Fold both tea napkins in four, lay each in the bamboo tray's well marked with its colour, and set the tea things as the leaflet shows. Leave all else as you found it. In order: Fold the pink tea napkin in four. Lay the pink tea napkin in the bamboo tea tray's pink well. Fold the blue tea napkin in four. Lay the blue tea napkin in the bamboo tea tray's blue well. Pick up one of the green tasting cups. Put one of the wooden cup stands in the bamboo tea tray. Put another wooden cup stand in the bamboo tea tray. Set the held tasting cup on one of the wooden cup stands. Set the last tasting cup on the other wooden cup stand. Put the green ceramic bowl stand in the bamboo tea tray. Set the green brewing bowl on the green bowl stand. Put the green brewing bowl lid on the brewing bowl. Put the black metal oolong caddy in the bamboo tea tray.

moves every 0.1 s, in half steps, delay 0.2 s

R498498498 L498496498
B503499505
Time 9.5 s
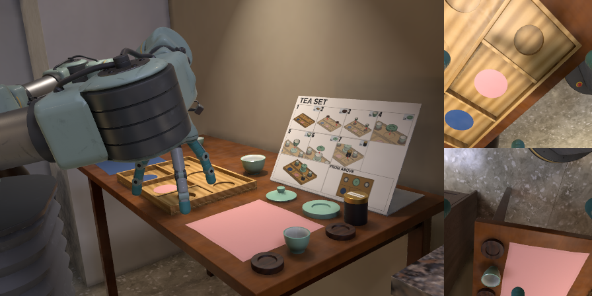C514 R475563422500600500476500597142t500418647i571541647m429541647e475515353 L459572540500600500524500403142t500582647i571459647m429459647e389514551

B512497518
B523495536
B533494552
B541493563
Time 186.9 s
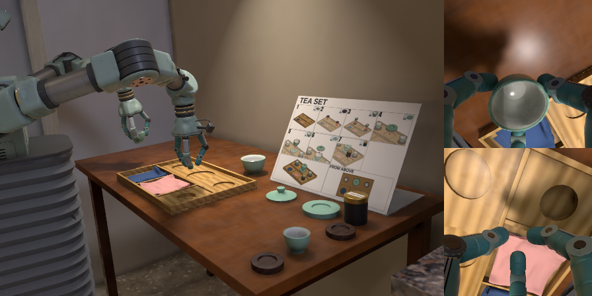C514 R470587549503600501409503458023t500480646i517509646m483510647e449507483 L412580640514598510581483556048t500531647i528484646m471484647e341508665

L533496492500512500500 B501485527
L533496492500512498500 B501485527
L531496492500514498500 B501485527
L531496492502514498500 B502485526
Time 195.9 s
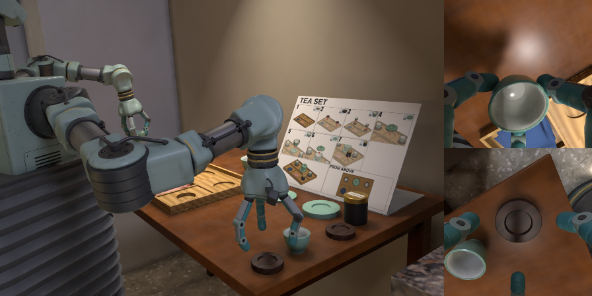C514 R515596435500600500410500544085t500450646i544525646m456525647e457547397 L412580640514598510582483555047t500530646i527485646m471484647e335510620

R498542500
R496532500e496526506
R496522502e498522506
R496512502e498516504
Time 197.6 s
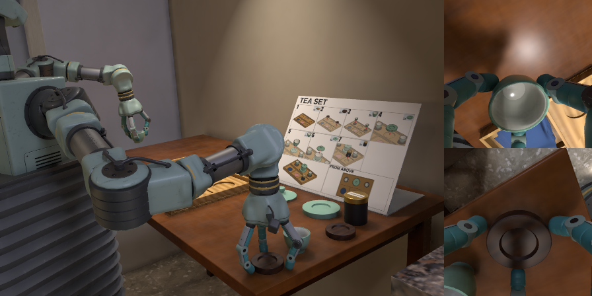C514 R515609436500600500410500544072t500456646i538522646m461522646e456554398 L412580640514598510582483555047t500530646i527485646m471484647e335511620

Rt500505500i496498500m504497500
Rt500499500i501500500m501500500
Rt500503499i496497499m504498499
Rt500507498i491495498m508495498
Rt500509498i489494498m510494498
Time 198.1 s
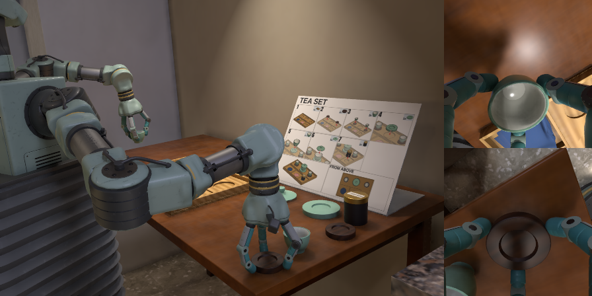C514 R515609436500600500410500544065t500460647i535520646m464521647e456554398 L412580640514598510582483555047t500530646i527484646m471484647e335511620

hold
hold
R496474502
R494448506
R489424521500494498500
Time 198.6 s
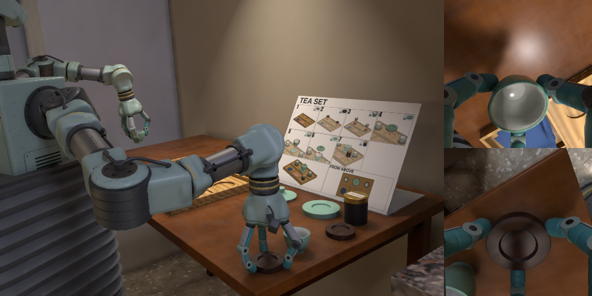C514 R515609436500600500410500544063t500461646i534520646m465520646e456554398 L412580640514598510582483555047t500530646i527484646m471483647e335511620

R483416543500488500500
R475422575500482500500
R470432598500478500500
R467452610500474500500
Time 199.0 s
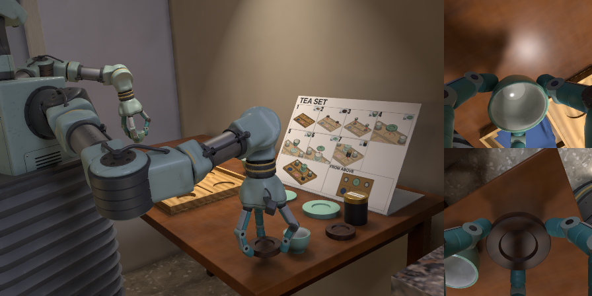C514 R514599439501600500409501542063t500461646i534520646m465520646e457549397 L412580640514598510582483555047t500530646i527484646m471483647e335511620

R469468612500472500500e561488544
R471480610500470502500e565492550
R473484611502470500500
R473486613502468500500
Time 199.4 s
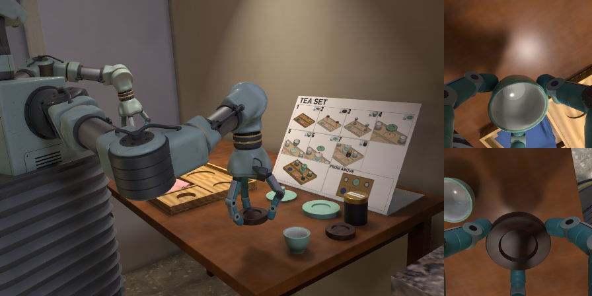C514 R509590456501600499404501529063t500461646i534520646m465520646e465544402 L412580640514599510582483555047t500530646i527484646m471483647e335510620

R473486615502468500500
R473486619500468500500
R473488621500468500500
R473490621502468500500
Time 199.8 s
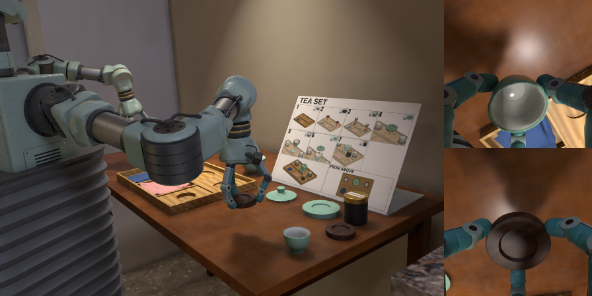C514 R505588475501600500401501511063t500461646i534520646m465520646e477541411 L412580640514598510582483555047t500530646i527484646m471483647e335510621

R471492620502468500500
R469492620502470500500
R467492620502470500500
R467492620502470500500
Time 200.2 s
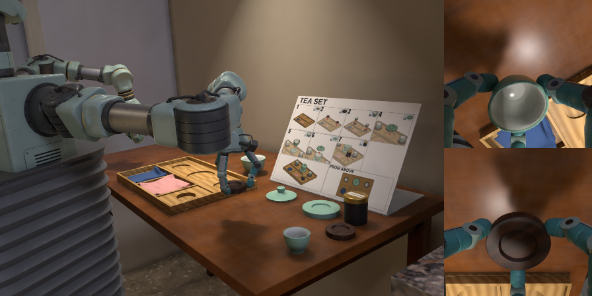C514 R501587495501600500400500492063t500461646i534520646m465520646e489533426 L412580640514599510582483555047t500530646i527484646m471483647e335510621

R465494620502468500500e542444627
R463496618500468500500
R461496616500468500500
R459496614502470500500
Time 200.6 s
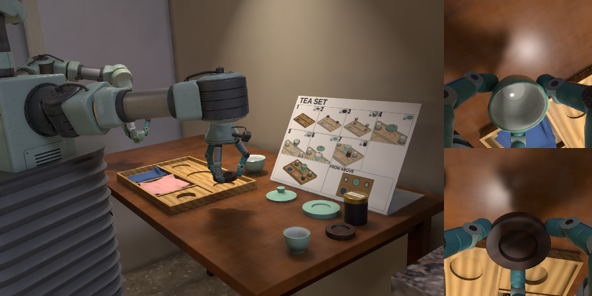C514 R495586516500600500403500474063t500461646i534520646m465520646e498524446 L412580640514598510582483555047t500530646i527484646m471483647e335510620

R459496614502470500500
R457498612502472500500
R455496612502470500500
R453498611502472500500
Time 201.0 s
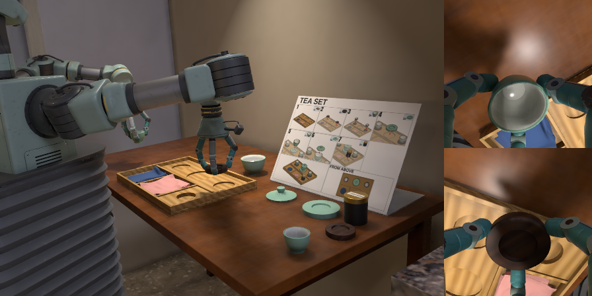C514 R489586536500600500410500457063t500461646i534520646m465520646e502517467 L412580640514598510582483555047t500530646i527484646m471483647e335510620

R453500613502470500500
R451502611500472500500
R451502613500470500500
R451504611500472500500
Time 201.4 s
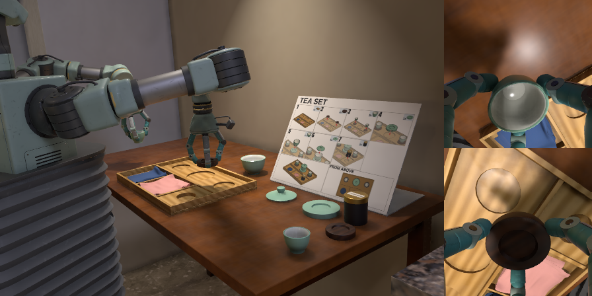C514 R482586555500600500418500442063t500461646i534520646m465520646e501514488 L412580640514598510582483555047t500530646i527484646m471483647e335510620

R451504611502470500500
R451504609502472500500
R449504609502472500500t500507499i491493498
R448504607502472500500
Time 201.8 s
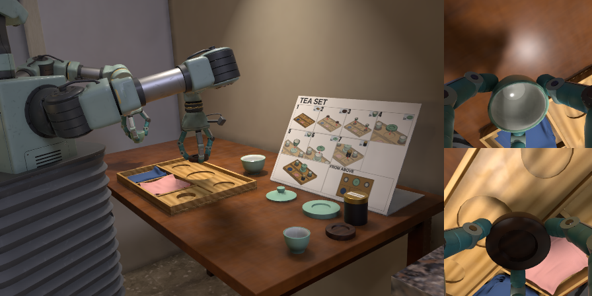C514 R474588574500600499429500429063t500461646i534520646m465520646e495514508 L411580640514598510582483555047t500530646i527484646m471483647e335510620

R448504607502472500500
R448510607502476500500
R450514605502478498500
R452518595502482498500 Lt499493498i492504497
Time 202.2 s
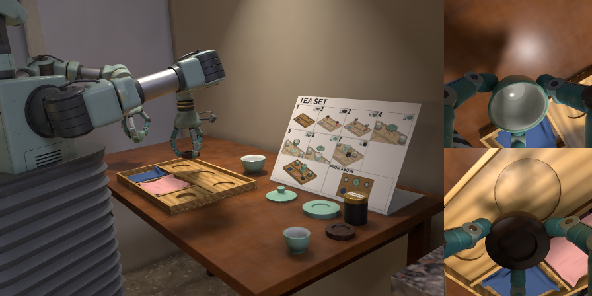C514 R465589593500600500442500419063t500461646i534519646m466520646e486515526 L411580640514598510582483555047t500530646i527484646m471483647e334510620

R457518582502484498500
R466516562502488500500
R475512545502492500500
R486506525
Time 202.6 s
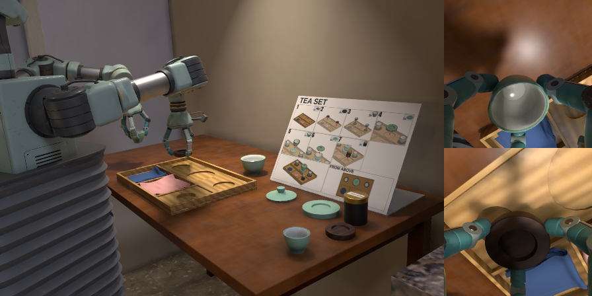C514 R457592610500600500452500412063t500461646i534519646m466520646e473519542 L411580640514598510582483555047t500530646i527484646m471484647e334510620

R493500510500498500500
hold
hold
hold
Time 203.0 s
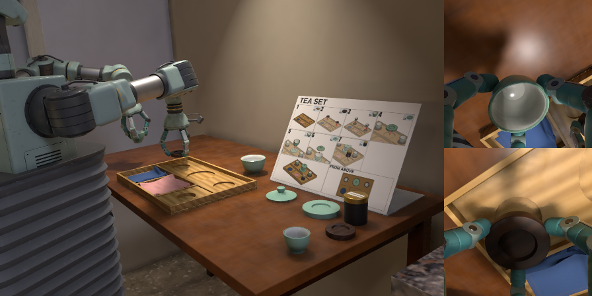C514 R454594616500600500455500411063t500461646i534519646m466520646e467521547 L411580640514598510582483555047t500530646i527484646m471484647e334510620

Ri490495497
hold
R500498496
hold
R500498494
hold
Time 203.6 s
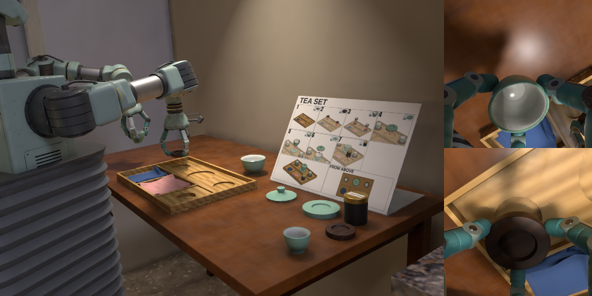C514 R454594616500600500455500410063t500461646i534519646m466520646e467521547 L411580640514598510582483555047t500530646i527484646m471484647e334510620

hold
hold
R500508498
R500522498
R500534496
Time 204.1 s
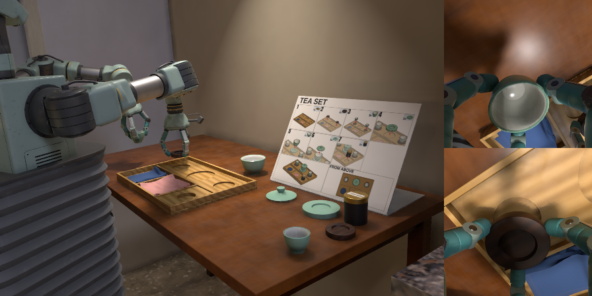C514 R454594616500600500455500410063t500461646i534519646m466520646e467521547 L411580640514598510582483555047t500530646i527484646m471484647e334510620

R500536496
R500534498
R500530496
R500524496
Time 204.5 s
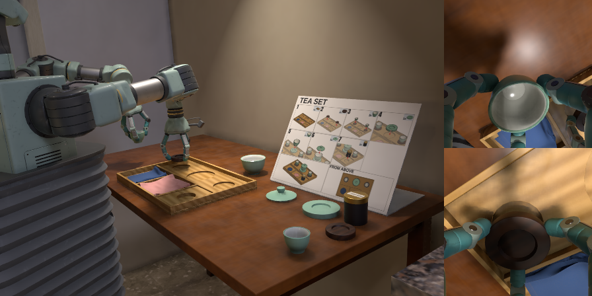C514 R454599616500600500455500410063t500461646i534519646m466520646e467525548 L411580640514598510582483555047t500530646i527484646m471484647e334510620

R500516496
R500510496
hold
hold
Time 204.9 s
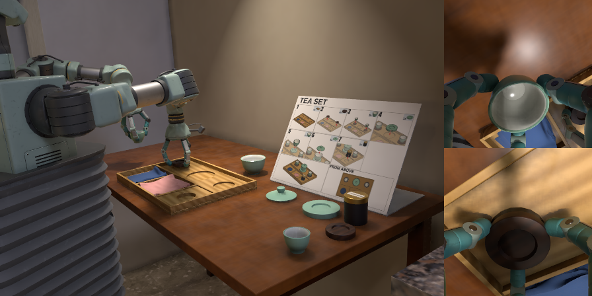C514 R454604616500600500456500410063t500461646i534519646m466520646e467528548 L411580640514598510582483555047t500530646i527484646m471484647e334510620

hold
R498498498
R498502498
hold
R498502496
